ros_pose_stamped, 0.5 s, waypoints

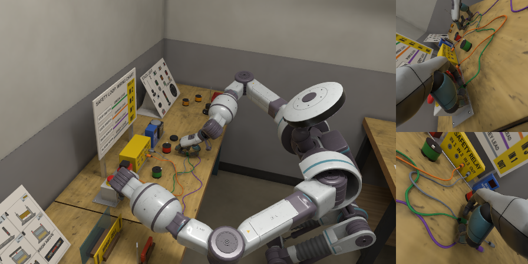R 655 -284 806, 0 -30 -95, 99 -12 4, 15, tips 24 33 133, 26 83 135, 9 54 88. L 922 96 842, 39 -17 -91, 21 97 -9, 0, tips 27 -43 134, 29 -71 136, 9 -56 78. Base. Camera 638 1125 1838, -2 -85 -53, -100 -3 8
right_pose: {position: {x: 0.6547, y: -0.2841, z: 0.8060}, orientation: {x: 0.743, y: 0.652, z: -0.100, w: 0.112}}
right_gripper: {position: 0.0151}
right_thumb: {thumb_x: 0.0239, thumb_y: 0.0328, thumb_z: 0.1331}
right_index: {index_x: 0.0256, index_y: 0.0828, index_z: 0.1349}
right_middle: {middle_x: 0.0086, middle_y: 0.0538, middle_z: 0.0875}
left_pose: {position: {x: 0.9220, y: 0.0958, z: 0.8417}, orientation: {x: 0.095, y: 0.972, z: -0.065, w: 0.207}}
left_gripper: {position: 0.0002}
left_thumb: {thumb_x: 0.0270, thumb_y: -0.0427, thumb_z: 0.1344}
left_index: {index_x: 0.0291, index_y: -0.0711, index_z: 0.1358}
left_middle: {middle_x: 0.0086, middle_y: -0.0556, middle_z: 0.0785}
base: {forward: 0.0000, left: 0.0000, turn_left: 0.000}

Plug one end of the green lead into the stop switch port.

right_pose: {position: {x: 0.6543, y: -0.2840, z: 0.8066}, orientation: {x: 0.742, y: 0.653, z: -0.100, w: 0.114}}
right_gripper: {position: 0.0162}
right_thumb: {thumb_x: 0.0239, thumb_y: 0.0320, thumb_z: 0.1331}
right_index: {index_x: 0.0255, index_y: 0.0833, index_z: 0.1348}
right_middle: {middle_x: 0.0086, middle_y: 0.0539, middle_z: 0.0923}
left_pose: {position: {x: 0.9205, y: 0.0962, z: 0.8424}, orientation: {x: 0.092, y: 0.973, z: -0.062, w: 0.201}}
left_gripper: {position: 0.0000}
left_thumb: {thumb_x: 0.0314, thumb_y: -0.0647, thumb_z: 0.1214}
left_index: {index_x: 0.0312, index_y: -0.0518, index_z: 0.1231}
left_middle: {middle_x: 0.0086, middle_y: -0.0555, middle_z: 0.0785}
base: {forward: -0.0001, left: -0.0002, turn_left: -0.001}
